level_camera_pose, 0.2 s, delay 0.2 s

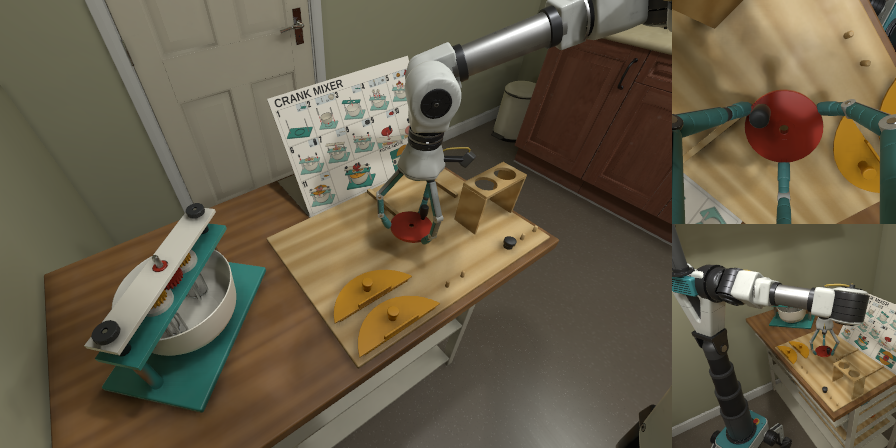R 138 540 545, -1 100 0, -58 0 -82, 82, tips 0 -47 199, 41 24 199, -42 24 199. Base. Camera 616, -3 70 72, 100 5 0
R534635386499600500442500418082t500500500i500500500m500500500 B500500500

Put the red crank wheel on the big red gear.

R512622377500600500456500410067t500512498i483490498m517490498
